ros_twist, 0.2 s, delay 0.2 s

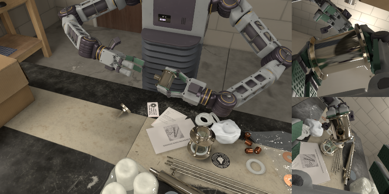R 541 -26 1010, 9 98 -17, 89 0 45, 111. L 552 93 991, -7 -98 16, 83 -15 -54, 64. Camera 1214 254 1515, -70 -25 -67, -34 94 0

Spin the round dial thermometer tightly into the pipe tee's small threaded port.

right_twist: {linear: {x: 0.005, y: -0.005, z: -0.007}, angular: {x: 0.06, y: 0.86, z: -0.20}}
right_gripper: {position: 0.112}
left_twist: {linear: {x: 0.000, y: 0.000, z: 0.000}, angular: {x: 0.00, y: 0.00, z: 0.00}}
left_gripper: {position: 0.054}
